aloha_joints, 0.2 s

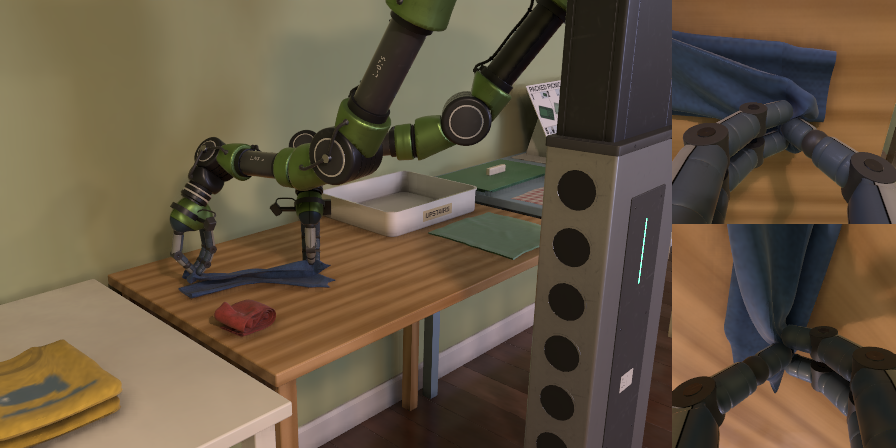R joints -37 28 55 39 -92 77, 465 157 48, 0 0 -100, 75 -66 0, 0, tips 0 -3 141, 12 7 145, -12 7 145. L joints 8 22 65 -39 -78 -99, 603 364 48, 0 0 -100, 11 99 0, 0, tips 0 7 145, 12 -3 147, -12 -3 146. Torso joints 699. Base. Camera -612 1091 589, 69 -65 -31, -69 -73 -1
[0.139, 0.392, 1.127, -0.689, -1.369, -1.735, 0.00, 0.000, 0.007, 0.145, 0.012, -0.003, 0.147, -0.012, -0.003, 0.146, -0.648, 0.496, 0.962, 0.684, -1.610, 1.348, 0.00, 0.000, -0.003, 0.141, 0.012, 0.007, 0.145, -0.012, 0.007, 0.145, 0.699, 0.000, 0.000, 0.000]

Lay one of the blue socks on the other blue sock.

[0.158, 0.368, 1.090, -0.697, -1.308, -1.704, 0.00, 0.000, -0.017, 0.131, 0.012, 0.017, 0.135, -0.012, 0.015, 0.136, -0.673, 0.501, 0.879, 0.689, -1.531, 1.316, 0.00, 0.000, 0.010, 0.134, 0.012, -0.007, 0.138, -0.012, -0.007, 0.138, 0.699, 0.000, 0.000, 0.000]
